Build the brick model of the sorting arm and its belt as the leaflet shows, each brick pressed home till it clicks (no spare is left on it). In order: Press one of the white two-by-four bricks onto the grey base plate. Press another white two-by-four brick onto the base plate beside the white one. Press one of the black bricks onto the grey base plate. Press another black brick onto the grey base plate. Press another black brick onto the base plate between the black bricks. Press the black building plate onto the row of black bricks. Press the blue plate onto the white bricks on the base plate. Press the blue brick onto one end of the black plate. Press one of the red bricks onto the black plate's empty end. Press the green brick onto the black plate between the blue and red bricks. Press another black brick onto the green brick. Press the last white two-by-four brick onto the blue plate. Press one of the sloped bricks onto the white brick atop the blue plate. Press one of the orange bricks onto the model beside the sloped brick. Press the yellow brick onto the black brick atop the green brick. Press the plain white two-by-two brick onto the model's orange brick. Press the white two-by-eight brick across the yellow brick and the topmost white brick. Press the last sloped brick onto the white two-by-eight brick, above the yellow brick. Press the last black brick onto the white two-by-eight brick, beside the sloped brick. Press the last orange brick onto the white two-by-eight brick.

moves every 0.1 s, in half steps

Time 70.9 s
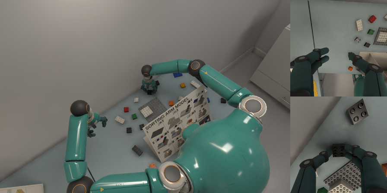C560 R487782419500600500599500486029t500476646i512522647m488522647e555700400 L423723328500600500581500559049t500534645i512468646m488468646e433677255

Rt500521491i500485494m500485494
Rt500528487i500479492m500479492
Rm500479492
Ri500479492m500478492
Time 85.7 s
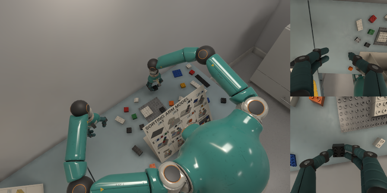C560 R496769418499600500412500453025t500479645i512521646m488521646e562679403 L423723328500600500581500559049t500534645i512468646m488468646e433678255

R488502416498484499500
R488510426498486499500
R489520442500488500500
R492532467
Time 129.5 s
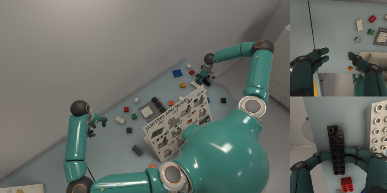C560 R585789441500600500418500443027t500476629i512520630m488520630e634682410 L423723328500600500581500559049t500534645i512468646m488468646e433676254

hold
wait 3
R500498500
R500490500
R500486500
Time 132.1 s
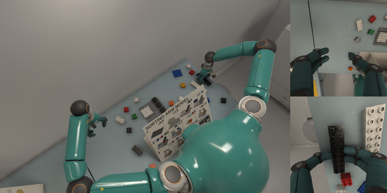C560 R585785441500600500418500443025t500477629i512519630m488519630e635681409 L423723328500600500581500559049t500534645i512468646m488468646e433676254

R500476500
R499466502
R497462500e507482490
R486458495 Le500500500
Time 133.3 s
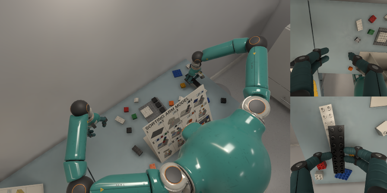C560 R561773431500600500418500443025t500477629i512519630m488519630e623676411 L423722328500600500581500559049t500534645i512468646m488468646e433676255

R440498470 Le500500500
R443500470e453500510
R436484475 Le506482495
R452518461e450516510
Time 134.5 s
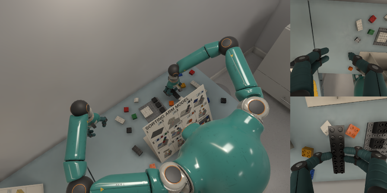C560 R525773409500600500417500444025t500477629i512519630m488519630e590676412 L423722328500600500581500559049t500534645i512468646m488468646e433676254

R449500462499502502500e446498489
R449500462
R449500462t500504498i500498500
R445496464
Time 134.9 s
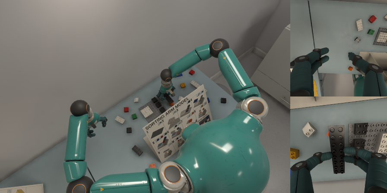C560 R513772400499600500417499444025t500477629i512519630m488519630e579676410 L423722328500600500581500559049t500534645i512468646m488468646e433676255

R449502462
R454502465
R457502470500502500500
R467510478
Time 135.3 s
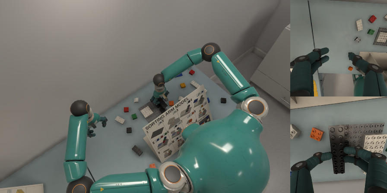C560 R503773393500600500416500445025t500477629i512519631m488519631e569678406 L423723328500600500581500559049t500534645i512468646m488468646e433676255

R475516484
R486520489
R495524496
R500520500
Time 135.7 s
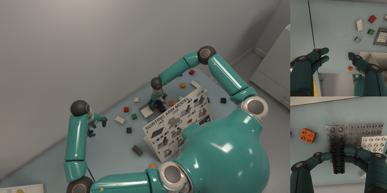C560 R501778392500600500416500445025t500477629i512519631m488519631e564681404 L423723328500600500581500559049t500534645i512468646m488468646e433676255

R500514500
R500508500
hold
R500502500
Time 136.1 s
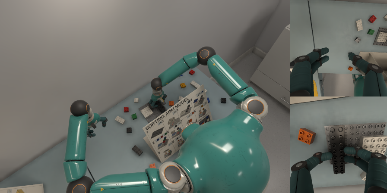C560 R501779392500600500416499445025t500477629i512519631m488519631e564682404 L423723328500600500581500559049t500534645i512468646m488468646e433676255

hold
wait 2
R501502498
R501504498
R503506500
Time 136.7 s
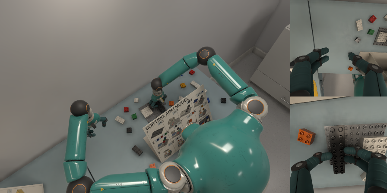C560 R501780391500600500416499445025t500477629i512519631m488519631e564682404 L423723328500600500581500559049t500534645i512468646m488468646e433676255

hold
hold
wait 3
R498502499500498500500
hold
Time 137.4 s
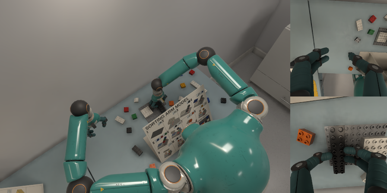C560 R501780391500600500417499445025t500477629i512519631m488519631e564683404 L423723328500600500581500559049t500534645i512468646m488468646e433676255

R500504500
hold
R502504501
R502506501
R502508501
R502510501
hold
R502512501
hold
R503512500
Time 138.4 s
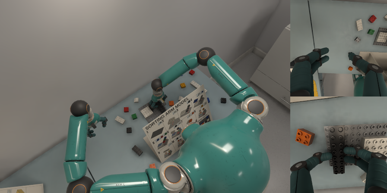C560 R501781391499600500417499444025t500477629i512519630m488519630e564683404 L423723328500600500581500559049t500534645i512468646m488468646e433676255

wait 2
R503516500t500506498i500496500m500496499
R503520500t500510496i500493498m500493498
R503522500
R503526500t500510497i500492498m500492498
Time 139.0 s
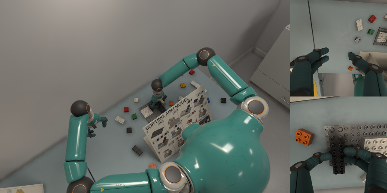C560 R501781391499600500417499444026t500476628i512519629m488519629e564683404 L424722327500600500581500559049t500534645i512468646m488468646e433676255

R503528500
R502530501
R502530501
R502530501
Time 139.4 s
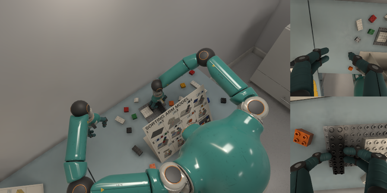C560 R501782391499600500417499444026t500476628i512518628m488518628e563684404 L424723327500600500581500559049t500534645i512468646m488468646e433676255

R503530500
hold
hold
R504522501
R504514501
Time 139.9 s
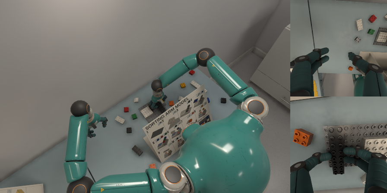C560 R501782391499600500417499444026t500475628i512518628m488518629e563684404 L423723327500600500581500559049t500534645i512468646m488468646e433677255

R503508500
R503502500t500508498i500495499m500495499
Rt500502499i500498499m500498499
Rt500498499i500500499m500500499
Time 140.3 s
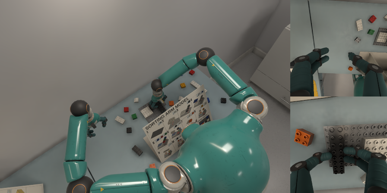C560 R501781391499600500417499444025t500476629i512519630m488519630e563684404 L423722328500600500581500559049t500534645i512468646m488468646e433676255

Rt500497499i500502499m500502499
Rt500496499i500504499m500504499
R500502500t500495500i500505500m500505500
Rt500495501i500509501m500509501
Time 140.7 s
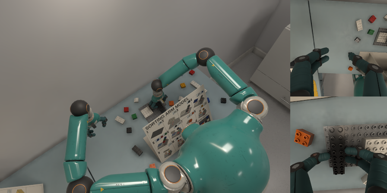C560 R501782391500600500417500444034t500471628i512522628m488522629e563684404 L423722328500600500581500559049t500534645i512468646m488468646e433676254

Ri500508502
Rm500506502
hold
R500500500
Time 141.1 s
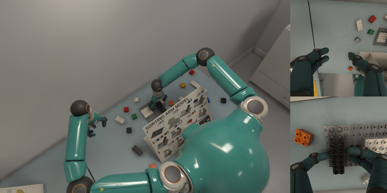C560 R501782391500600500417500444043t500469629i512529630m488529630e563684404 L423722328500600500581500559049t500534645i512468646m488468646e433676254

R500490500m500501500
R500476500
R502468501
R502466501t500498502i500504502m500504502
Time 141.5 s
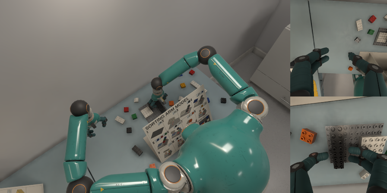C560 R501776391499600500417499444044t500468629i512529630m488530631e565681405 L423722328500600500581500559049t500534645i512468646m488468646e433676254

R500466500t500496504i500505504m500505504
R498468499t500497503m500504503
R500476500
R500484500
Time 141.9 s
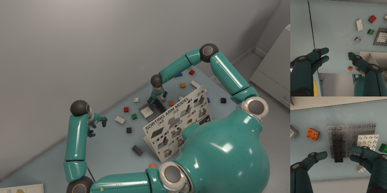C560 R501770391499600500417499444052t500465633i512534634m488534634e566677404 L423722328500600500581500559049t500534645i512468646m488468646e433676255

R500492500t500499500
hold
hold
hold
R506502512500502500500t500497504i500503504m500503504
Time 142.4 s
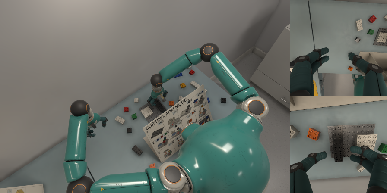C560 R501769391500600500417499444053t500464633i512534634m488534634e566677404 L423722328500600500581500559049t500534645i512468646m488468646e433676255

R515502526500504500500
R523502540500506500500
R527500548500506500500
R532502561500506500500
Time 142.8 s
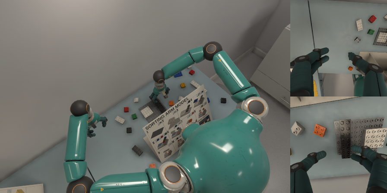C560 R505769399499600500415499448059t500461637i512537638m488537638e572677407 L423722328500600500581500559049t500534645i512468646m488468646e433676255

R537502570500508500500
R541502576500508500500
R541500578500510500500
R541500573501510498500
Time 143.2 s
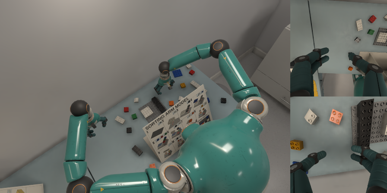C560 R514770415499600500412499453059t500461637i512537638m488537638e581678411 L423722328500600500581500559049t500534645i512468646m488468646e433676254

R539500569501508498500e530500510
R533498562500506500500 Le503494500
R529498554500506500500
R524494548502506501500
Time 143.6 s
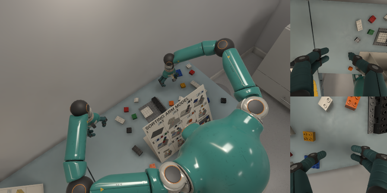C560 R521768429499600500409499458059t500461637i512537638m488537638e587678412 L423721328500600501581500559049t500534645i512468646m488468646e433675254

R525510534498506499500
R512498524
hold
hold
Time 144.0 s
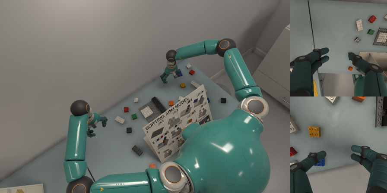C560 R524769434499600499408499460059t500461637i512537638m488537638e589679413 L423723328500600500581500559049t500534645i512468646m488468646e433676254

hold
R506502512501502498500t500498503i500504505m500504505
R516506529500506500500t500496507i500506507m500506507
R525508544500508500500m500504506
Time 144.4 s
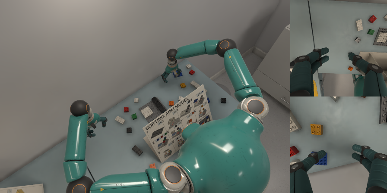C560 R527770438500600499407500463067t500458641i512543643m488542643e590680413 L423723328500600500581500559049t500534645i512468646m488468646e433676254

R529508554500510500500m500502503
R534510565500512500500
R539514569500514500500m500500501
R537512565500512500500t500499500
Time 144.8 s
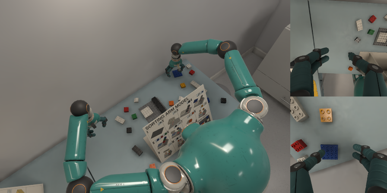C560 R534772452500600499404500472069t500457644i512544645m488543645e592685415 L423723328500600500581500559049t500534645i512468646m488468646e433676254

R532512557502512501500
R523518542502508501500
R517522530501506498500
R509522514
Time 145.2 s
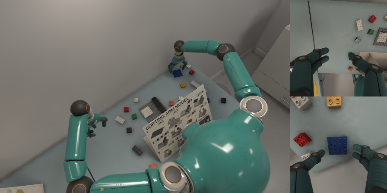C560 R539776460500600500403500477070t500456644i512543645m488543645e592690415 L423723328500600500581500559049t500534645i512468646m488468646e433676254

R504516505
R502510501
R500506500
hold
